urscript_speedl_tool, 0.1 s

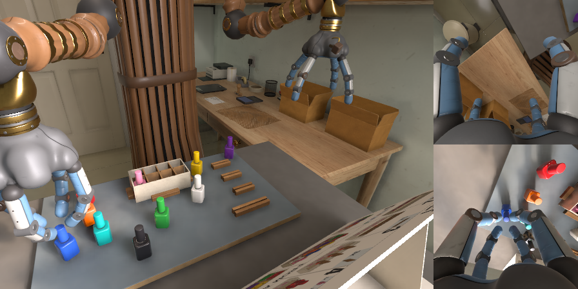R -280 332 312, 0 100 0, 99 0 16, 30, tips 0 -25 179, 25 0 179, 0 25 179, -25 0 179. L 334 227 792, 0 100 -1, -79 -1 -61, 195, tips 0 110 179, 110 0 179, 0 -110 179, -110 0 179. Camera 445, 1 49 87, 100 -2 0

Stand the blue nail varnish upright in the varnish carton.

speedl(in_tool([0.003, -0.001, 0.042, 0.00, 0.00, -0.09]), a=5) # right
rq_move(216) # right
set_thumb([0.000, 0.000, 0.000]) # right
set_index([0.000, 0.000, 0.000]) # right
set_middle([0.000, 0.000, 0.000]) # right
set_ring([0.000, 0.000, 0.000]) # right
speedl(in_tool([0.000, 0.000, 0.000, 0.00, 0.00, 0.00]), a=5) # left
rq_move(0) # left
set_thumb([0.000, 0.000, 0.000]) # left
set_index([0.000, 0.000, 0.000]) # left
set_middle([0.000, 0.000, 0.000]) # left
set_ring([0.000, 0.000, 0.000]) # left
